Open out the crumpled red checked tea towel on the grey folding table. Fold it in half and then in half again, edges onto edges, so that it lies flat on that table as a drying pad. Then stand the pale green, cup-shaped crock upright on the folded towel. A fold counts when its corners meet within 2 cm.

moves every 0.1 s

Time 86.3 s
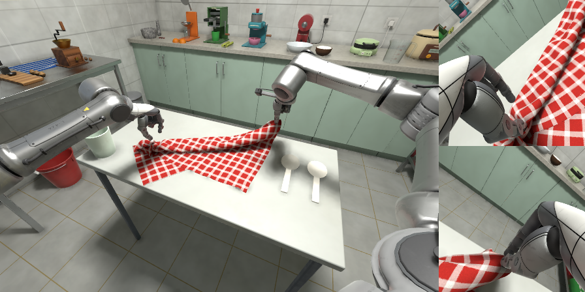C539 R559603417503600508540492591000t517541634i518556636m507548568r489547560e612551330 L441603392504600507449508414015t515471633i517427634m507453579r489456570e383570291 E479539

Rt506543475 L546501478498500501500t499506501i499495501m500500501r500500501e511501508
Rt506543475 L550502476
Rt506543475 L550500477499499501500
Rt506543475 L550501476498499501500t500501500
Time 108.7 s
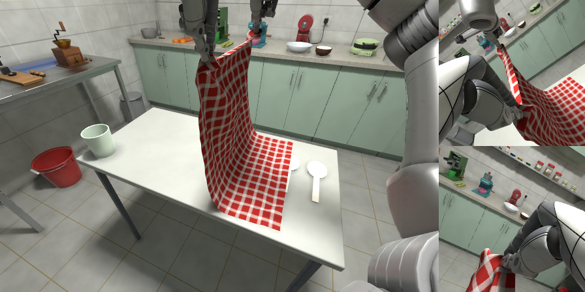C539 R528525426502590543543460581000t517541634i518556636m507548568r489547560e587515338 L491525343509597521460523411000t517457634i518443636m507451568r489453560e393510290 E479539

R466538511501500506500t506543475 L465538512497500501500t506457475
R465538511502500506500t506543475 L464538512t506457475
R465538511502500505500t506543475 L464538512498500502500t506457475
R465538511502499505500t506543475 L464539511497500502500t506457475
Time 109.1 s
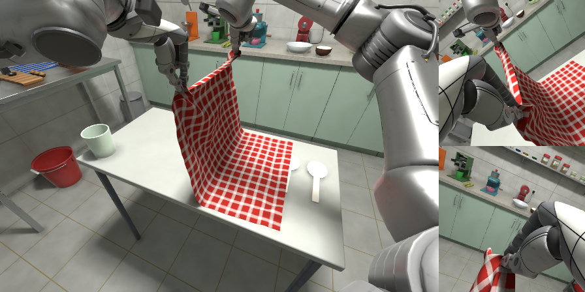C539 R513542431495589545547463580000t517541634i518556636m507548568r489547560e579522344 L476542349508598518460519411000t517457634i518443636m507451568r489453560e381523287 E479539

R466538511502499505500t506543475 L465538512497500501500t506457475
R466538511502500506500t506543475 L465538512498499501500t506457475
R465539511502500506500t506543475 L465539512498500501500t506457475
R465538511503500507500t506543475 L465538512497500501500t506457475
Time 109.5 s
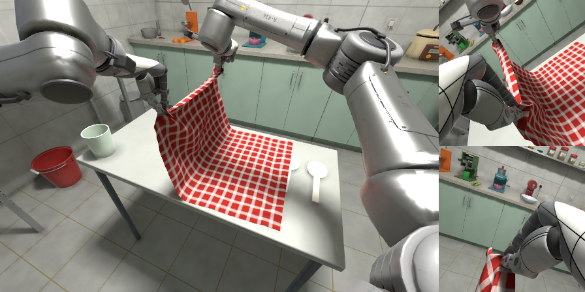C539 R498558437488588546549465580000t517541634i518556636m507548568r489547560e568531349 L462558354506599514459515410000t517456634i518443636m507451568r489453560e372535282 E479539

R466539511504500507500t506543475 L465539512497500502500t506457475e483524487
R467539511504500508500t506543475 L465539512498500502500t506457475e485523487
R467540511504499509500t506543475 L465539512498500501500t506457475e487524488
R468540511505500509500t506543475 L466539512498499501500t506457475e489522489
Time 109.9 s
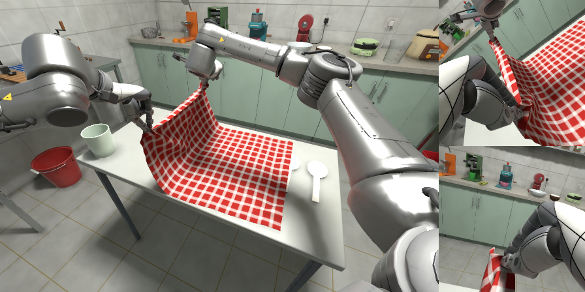C539 R484575442478584550553467578000t517541634i518556636m507548568r489547560e558541353 L447575360505599510459511410000t517456634i518443636m507451568r489453560e366545277 E479539

R468539511505500509500t506543475 L466539513498499501500t506457475
R467540511505500509500t506543475e465524502 L466540513498500501500t506457475
R467540511504500509500t506543475e461516500 L466538512498500501500t506457475
R468539511504500508500t506543475e456510498 L466539511498500502500t506458475
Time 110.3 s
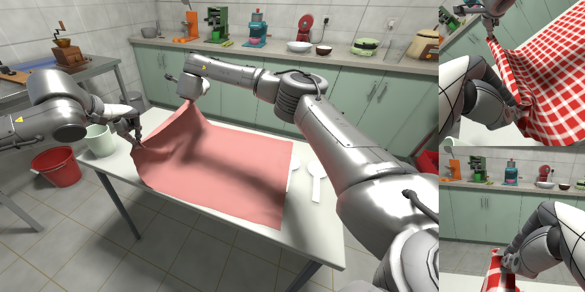C539 R469593448468577555557470576000t517541634i518556636m507548568r489547560e545551353 L433592366503600506459507409000t517456634i518443636m507451568r489453560e362553273 E479539

R470537510504500508500t506543475e453508495 L468538511498500502500t506458475
R472535509505500508500t506543475e451510492 L471536511498500501500t506458475
R476533508504500507500t506543475e453515490 L475533510498500501500t506458475
R479529508503500505500t506543475e451518486 L478531508498500501500t506458475
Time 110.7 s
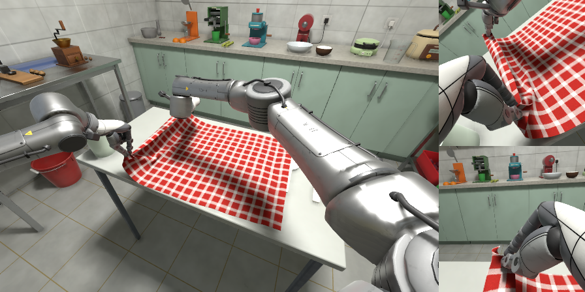C539 R457608453460570559560472575000t517541634i518556636m507548568r489547560e527554351 L420607371502600503459503409000t517456634i518443636m507451568r489453560e362559271 E479539

R483526506502501504500t506543475e452521483 L482528507t506458475
R486523505502501504500t506543475e454526480 L485524505499499501500t506458475
R490518503502500503500t506543475e462526481 L489519503t506458475
R494511501502500502500t506543475 L493512503499500501500t506458475
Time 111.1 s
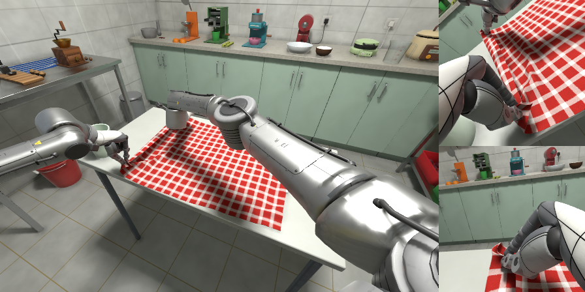C539 R450620456456567560561474574000t517541634i518556636m507548568r489547560e510563345 L413619373501600501459501409000t517456634i518443636m507451568r489453560e362564271 E479539

R499503499t506543475 L497506501t506458475
R502500498t506543475 Lt506458475
Rt506543475 Lt506458475
Rt506543475 Lt506458475
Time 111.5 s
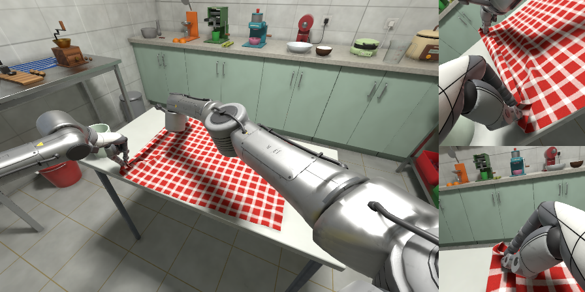C539 R449621456455566561562473574000t517541634i518556636m507548568r489547560e506566342 L412621374500600500459500409000t517456634i518442636m507451568r489453560e362565271 E479539

Rt506543475 Lt506458475
Rt506543475 Lt506458475
R503496497t506543475 L501497499t506458475
R502488497t506543475 L501489500t506458475
R502478498t506543475 L500478500t506458475
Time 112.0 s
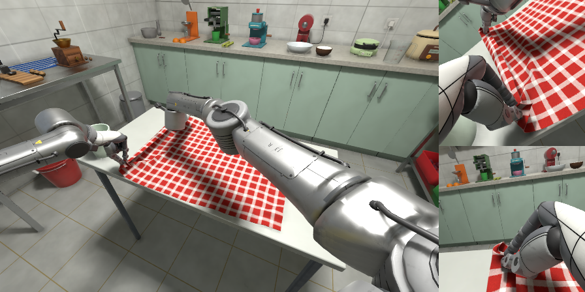C539 R449618456456566561562473574000t517541634i518556636m507548568r489547560e507564343 L412618374500600500459500409000t517456634i518443636m507451568r489453560e363564271 E479539

R501465498t506543475 L500465500t506458475
R501454499t506543475 L499456500t506458475
R502447499t506543475 L500449500t506458475
R502446499500500499500t506543475 L502447500t506458475
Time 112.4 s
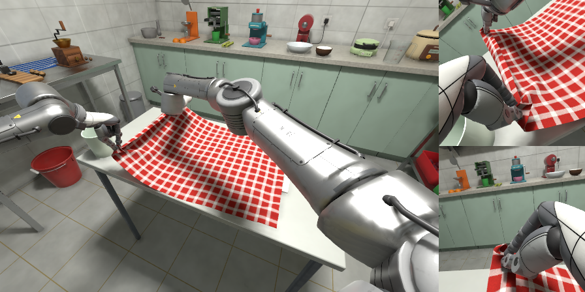C539 R448600457456566561562473574000t517541634i518556636m507548568r489547560e513552346 L411600375500600500459500409000t517456634i518443636m507451568r489453560e362555272 E479539

R504447498499500499500t506543475 L504448499t506458475
R505448497499500498500t506543475 L505449498t506458475e505472505
R507449497499500497500t506543475 L506452497t506458475e506472505
R508451497498500497500t506543475 L507453497t506458475
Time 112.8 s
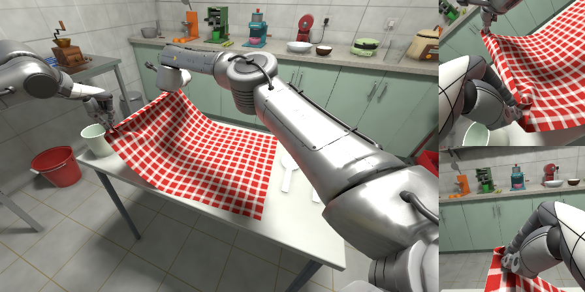C539 R450579456458568560561472574000t517541634i518556636m507548568r489547560e518539348 L413579374500600500459500409000t517456634i518443636m507451568r489453560e363543273 E479539

R508455497498500497500t506543475 L508456497t506458475
R508459498499500497500t506543475 L507460498t506458475
R505468497t506543475 L506470498t506458475
R504478498499500499500t506543475 L504479498t506458475
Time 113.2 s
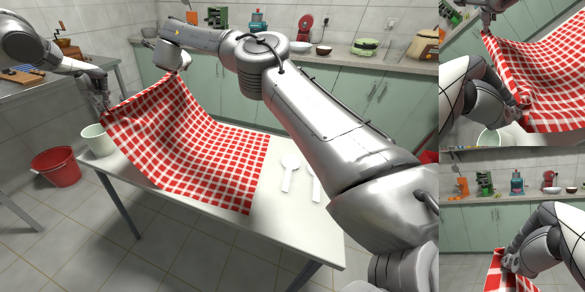C539 R452564456461570559560471574000t517541634i518556636m507548568r489547560e521530347 L415564373500600500459500409000t517456634i518443636m507451568r489453560e365535274 E479539

R502489498t506543475 L502489499t506458475
Rt506543475 Lt506458475
Rt506543475 Lt506458475
Rt506543475 Lt506458475
Rt506543475 Lt506458475
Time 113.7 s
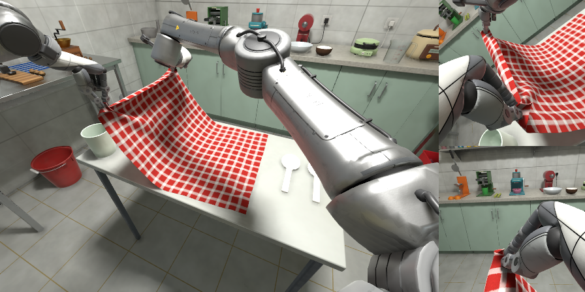C539 R453563456461571558560472575000t517541634i518556636m507548568r489547560e521529346 L416563374500600500459500409000t517456634i518443636m507451568r489453560e366534274 E479539

Rt506543475 Lt506458475
R503499499t506543475 L502499499t506458475
R504499499t506543475 Lt506458475
Rt506543475 Lt506458475
Rt506543475 Lt506458475
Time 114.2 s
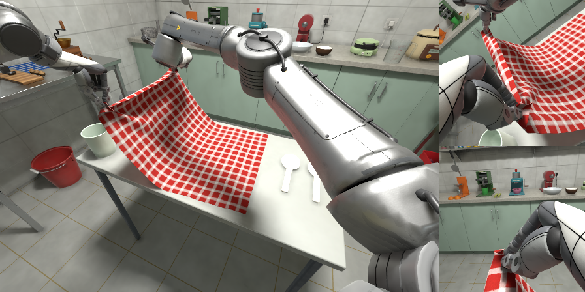C539 R453563456461571558560472575000t517541634i518556636m507548568r489547560e521529347 L416563374500600500459500409000t517456634i518443636m507451568r489453560e366534274 E479539

Rt506543475 Lt506458475
Rt506543475 Lt506458475
Rt506543475 Lt506458475
R506498497500499498500t506543475 L507498497t506458475
R512497496498498496500t506543475 L515497495500499500500t506458475
R521494494496497493500t506543475 L527495491500498500500t506458475
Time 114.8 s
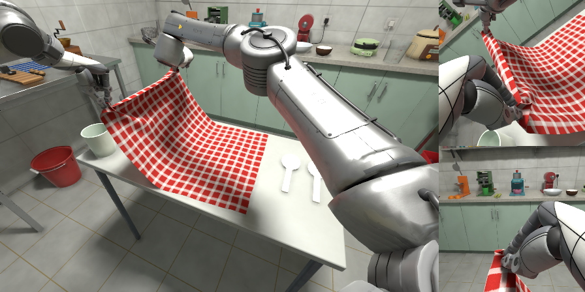C539 R455563455462573557558471576000t517541634i518556636m507548568r489547560e524528347 L419562373500600500459500409000t517456634i518443636m507451568r489453560e367534275 E479539

R528492492494496491500t506543475 L537494488500497501500t506458475
R535492490493496489500t506543475 L544494486500497501500t506458475
R538494490492495488500t506543475 L548495485500497500500t506458475e512492512
R538500490491495488500t506543475 L548501485500497499500t506458475e513493513
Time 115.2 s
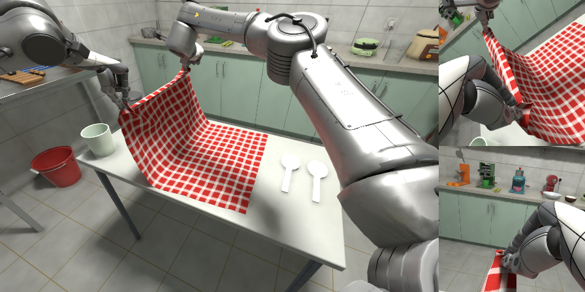C539 R468561452471583548549470582000t517541634i518556636m507548568r489547560e537523348 L435561368500600500463500407000t517456634i518443636m507451568r489453560e370531278 E479539

R538507489491496489500t506543475 L545508485t506458475e513501515
R537517489491497491500t506543475 L542518486500499500500t506458475e513508516
R536526489492497493500t506543475 L538527487t506458475
R536532489492498494500t506543475 L537533488t506458475
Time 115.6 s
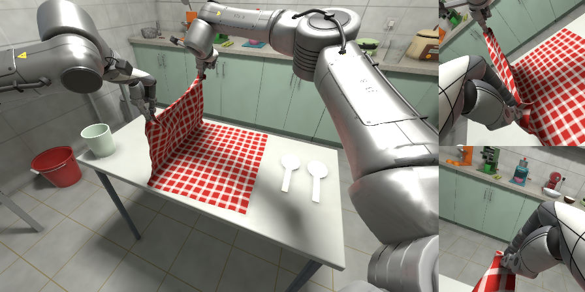C539 R484568447480591537542474587000t517541634i518556636m507548568r489547560e550522349 L453568362500600501466500406000t517456634i518443636m507451568r489453560e375532284 E479539

R536534489492498495500t506543475 L536535488t506458475
R536536488492498495500t506543475 L536536487t506458475
R536536488492498495500t506543475 L536536487t506458475
R535535488493499495500t506543475 L535535487t506458475
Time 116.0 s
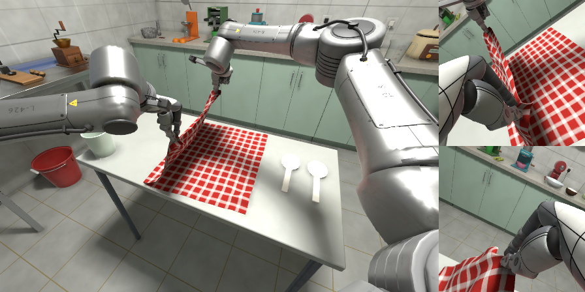C539 R499583442486595526538481591000t517541634i518556636m507548568r489547560e563526349 L468583357500600500466500406000t517456634i518443636m507451568r489453560e381541291 E479539

R533534489493499495500t506543475i510456471 L534535488t506458475
R532532489493499496500t506543475 L532533488t506458475
R530529489493499496500t506543475 L530531488t506458475e520521514
R528527489493499496500t506543475 L529528488t506458475e520518513
